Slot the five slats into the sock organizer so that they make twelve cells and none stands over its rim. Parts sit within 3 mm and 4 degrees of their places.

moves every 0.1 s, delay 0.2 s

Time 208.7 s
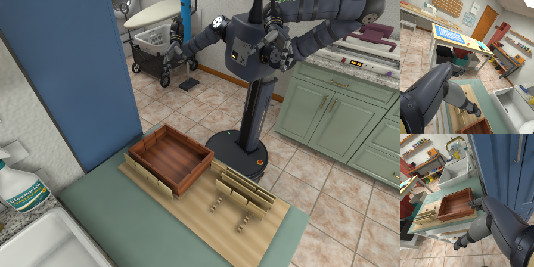C544 R476627495553554434418513445096t515488623i521606624m504606625r487607622l472604602e466659595 L553578418439544435427500568096t515512623i521394624m504394625r487393622l472396602e642552455

hold
R500498500 L500498500
R500492500e500492500 L500492500e500492500
R500484500e501484500 L500484500e500483500
R500478500e500478500 L500478500e500478500
R501474500e497476498 L501474501e501479501
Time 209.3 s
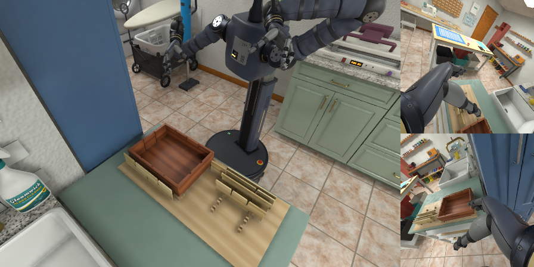C544 R476624495553553434418513444096t515488623i521606624m504606625r487607622l472604602e466656594 L553574418439544435427500568096t515512623i521394624m504394625r487393622l472396602e642548455

R500475500e497476498 L500474501e501479501
R500478500e499479500 L500478500e500479500
R500479500e500479500 L500480499e500479500
R500479500e500479500 L500480500e500479500
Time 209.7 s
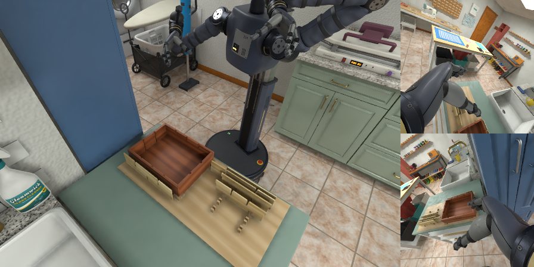C544 R476613495553553434418513445096t515488623i521606624m504606625r487607622l472604602e465646594 L553563418439544435427500568096t515512623i521394624m504394625r487393622l472396602e642539456

R500480500e500480500 L500480500e500479500
R500481501e501481501 L500480500e500480500
R500481501e501481501 L500481500e500480500
R500484500e503483502 L500484501e499480499
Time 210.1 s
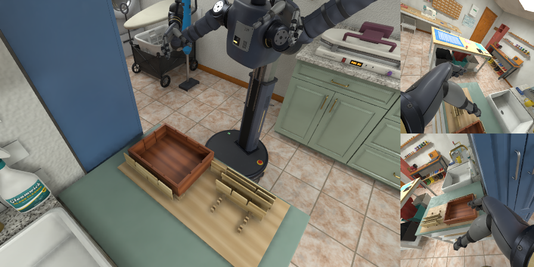C544 R476604495553554434418513445096t515488623i521606624m504606625r487607622l472604602e466637594 L553555418439544435427500568096t515512623i521394624m504394625r487393622l472396602e642530456

R500491500e503489503 L500491500e499485498
L500498500
hold
hold
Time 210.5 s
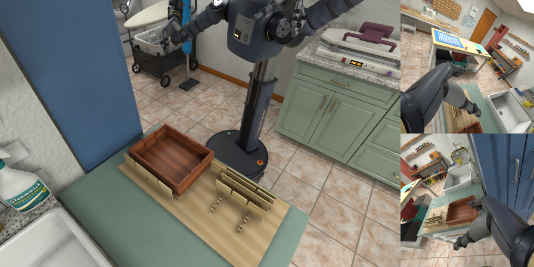C544 R476600496553554434418513445096t515488623i521606624m504606625r487607622l472604602e467632595 L554551418439544435427500568096t515512623i521394624m504394625r487393622l472396602e641524455

hold
hold
B502500494
B509500480
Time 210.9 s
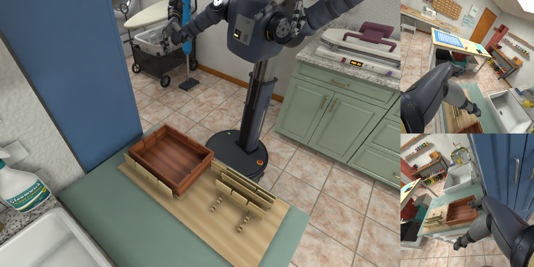C544 R476600495553554434418513445096t515488623i521606624m504606625r487607622l472604602e467632595 L553551418439544435427500568096t515512623i521394624m504394625r487393622l472396602e641524455

B517499462
B522499448
R494502500 L492501499 B525499442
B524499444
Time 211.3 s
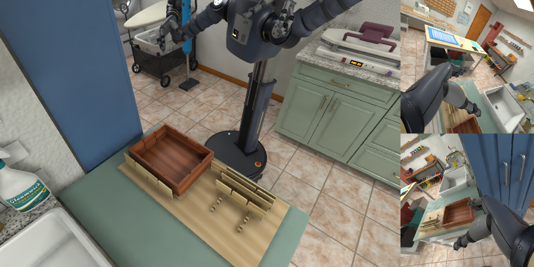C544 R470599501547554430414513451096t515488623i521606624m504606625r487607622l472604602e466632599 L541550418433544440433500574096t515512623i521394624m504394625r487393622l472396602e633524450

B520499452
B513499468
R504498500 L506498500 B506500487
R504498498 L506499499
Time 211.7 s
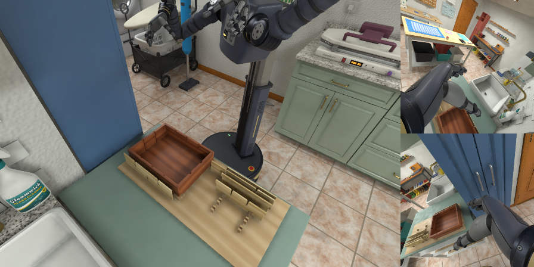C544 R454600514536553424407514465096t515488623i521606624m504606625r487607622l472604602e468632612 L510551421425544451445500584096t515512623i521394624m504394625r487393622l472396602e608524437

R503499498
hold
hold
hold
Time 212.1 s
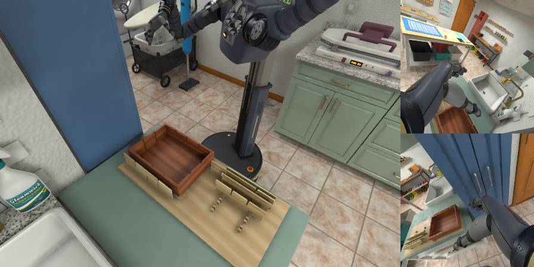C544 R454600515535554423407513466096t515488623i521606624m504606625r487607622l472604602e468632614 L511551421424544451446500584096t515512623i521394624m504394625r487393622l472396602e604524436

hold
hold
hold
hold
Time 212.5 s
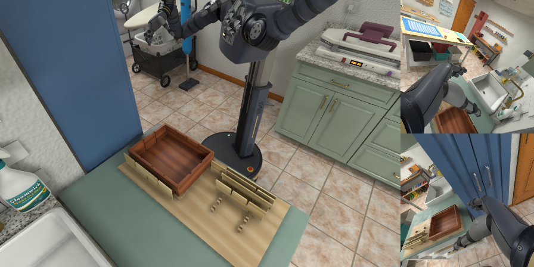C544 R454600515536553423407513466096t515488623i521606624m504606625r487607622l472604602e468632614 L510550421425544451446500584096t515512623i521394624m504394625r487393622l472396602e604524436

Li501500500r500511501l500502501
Li502500500m501500500r500542494l502524507
Lm502500500r502564467l506554496
Li502500500m502500500r503552448l507562468
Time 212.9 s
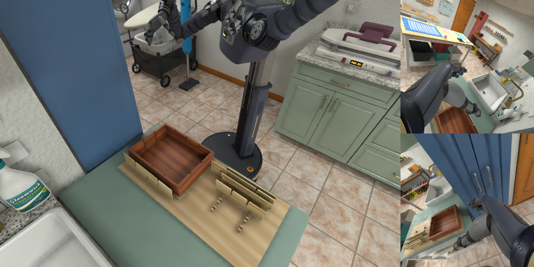C544 R454600515536553423407513466096t515488623i521606624m504606625r487607622l472604602e468632614 L510551421425544451446500584096t515512623i522395624m504394625r487408622l472402605e604524436

Lr502523454l504539454
Lr501504475l502512462
hold
Lr500500498
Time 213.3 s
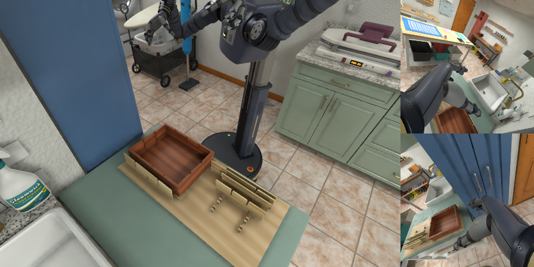C544 R454600515536554423407513466096t515488623i521606624m504606625r487607622l472604602e468632614 L510551421425544451446500584096t515512623i524395624m506394625r490459569l478461565e604524436

Lr500500498l500500498
L498503501502501501500
L494506503506503502500r500500499
L490510505510504504500
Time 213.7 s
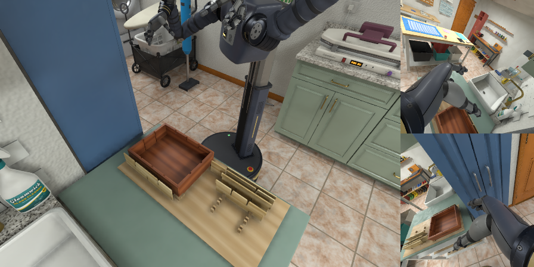C544 R454600515536553423407513466096t515488623i521606624m504606625r487607622l472604602e468632614 L510551421424544452446499584096t515512623i524395624m506394625r490460566l478461560e604525435

L487514507514505506500e498507489
L484517510518507507500e498511486
L482518514523508509500e497514482
L479519519527508511500e495517478
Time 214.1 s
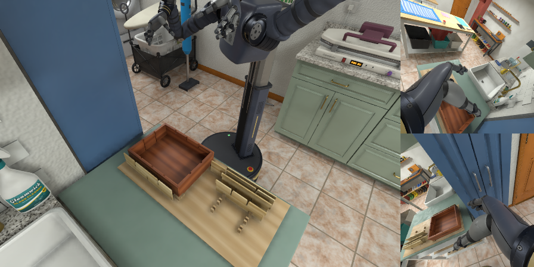C544 R454600515536554423407513466096t515488623i521606624m504606625r487607622l472604602e468632614 L504557425417546468454478586096t515512623i524395624m506394625r490460566l478461560e603528431

L477518524531509512500e494520476
L476515529536509513500e494524475
L476510533541508514500e493528473
L477504536545507514500e491533472
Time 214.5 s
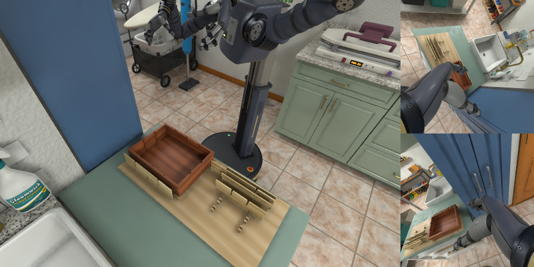C544 R454600515535553423407513466096t515488623i521606624m504606625r487607622l472604602e468632614 L494564437407538498472434569096t515512623i524395624m506394625r490460566l478461560e600536421

L479494538549507515500e491537472
L481484536554506515500
L484474530557505514500
L488466522559505513500
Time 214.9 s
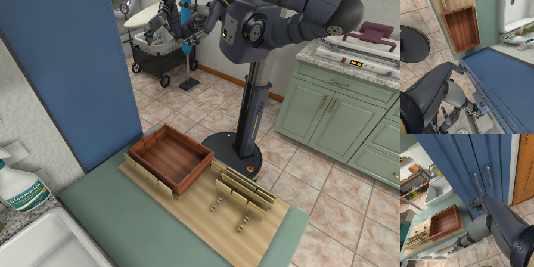C544 R454600515535553423407513466096t515488623i521606624m504606625r487607622l472604602e468632614 L484561454403507524494400507096t515512623i524395624m506394625r490460566l478461560e596550410

L491458510560505514500
L493454494560504514500
L496455477559503514500
L499460459559501514500e490565494
